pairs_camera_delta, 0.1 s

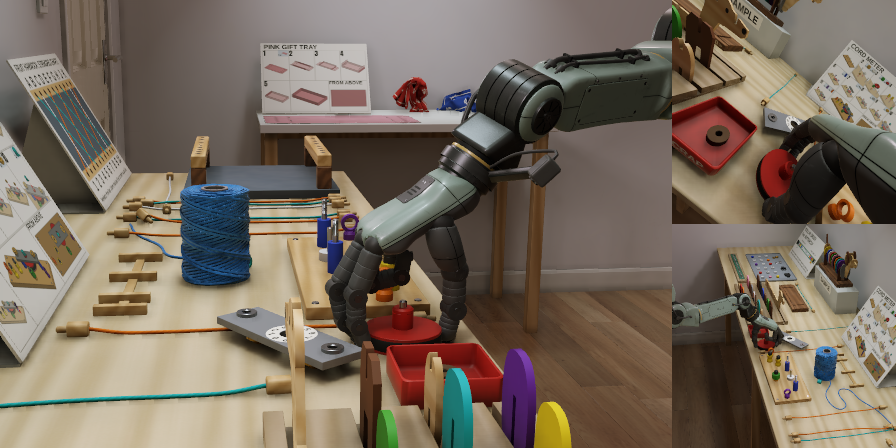R 70 107 925, -1 98 21, -98 3 -18, 72, tips 20 11 149, 31 102 150, 8 103 149, -13 48 76. Camera 318, 1 -98 -21

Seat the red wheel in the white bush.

position x=+0 y=-4 z=-1 grip=-15 thumb thumb_x=+1 thumb_y=+27 thumb_z=-3 index index_x=-1 index_y=-13 index_z=-1 middle middle_x=-1 middle_y=-15 middle_z=-2 ring ring_x=+0 ring_y=+0 ring_z=-2
